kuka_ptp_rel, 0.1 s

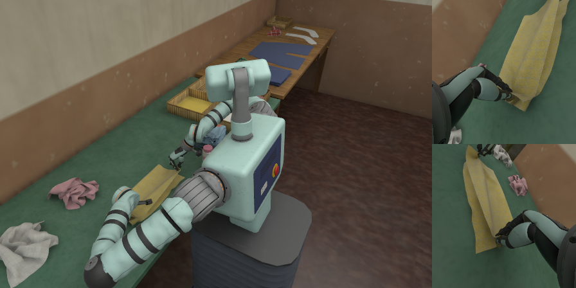R joints 58 66 -77 126 50 -54 65, 406 -141 57, 0 0 -100, 76 64 0, 0, tips 11 35 104, 18 40 105, 2 39 105. L joints 36 61 -52 124 54 -66 59, 422 171 50, 0 0 -100, -86 51 0, 0, tips 12 -38 105, 18 -42 105, 2 -40 104. Torso joints 250. Base. Camera -266 730 1016, 38 -70 -60, -87 -49 2

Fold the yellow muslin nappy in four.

R: PTP_REL {A1 -1.20, A2 -0.11, A3 -0.01, A4 0.53, A5 -1.51, A6 -0.31, A7 0.71}
L: PTP_REL {A1 -0.81, A2 0.01, A3 -0.09, A4 0.44, A5 -0.94, A6 0.11, A7 0.28}
L: GRIP(0.3)
